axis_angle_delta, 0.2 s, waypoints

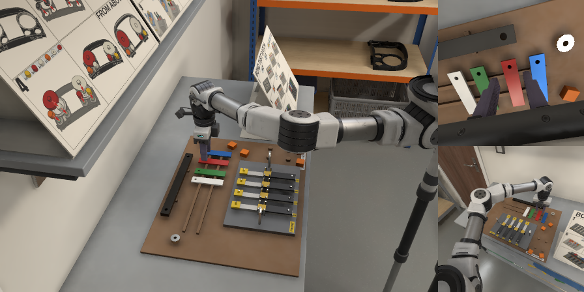R 850 -65 55, 0 0 -100, 1 -100 0, 38. Base. Camera 573 1006 915, 17 -78 -60, -98 -20 -2

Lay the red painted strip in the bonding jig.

position: 0.1 0.0 -0.7; rotation: 0.00 0.00 -1.00 0.5; gripper: 3.4
base: 0.0 0.0 0.0
